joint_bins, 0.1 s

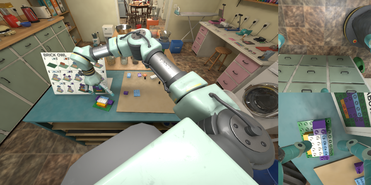R joints 99 9 -110 73 -103 90 -60, 567 -26 971, 0 0 -100, 6 -100 0, 104, tips 0 -34 147, 29 17 147, -98 57 126. L joints 105 80 -85 118 -128 134 -100, 359 429 1095, 0 0 -100, 0 -100 0, 142, tips 0 82 147, 71 -41 147, -71 -41 147. Torso joints 403. Base. Head -32 50. Camera 91 -37 1434, 54 -34 -77, -53 -85 0

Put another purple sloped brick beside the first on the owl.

128 132 128 133 126 129 141 187 128 128 128 128 128 128 128 128 128 128 128 128 128 128 128 128 255 128 128 128 128 128 128 128 128 128 128 128 128 128 128 128
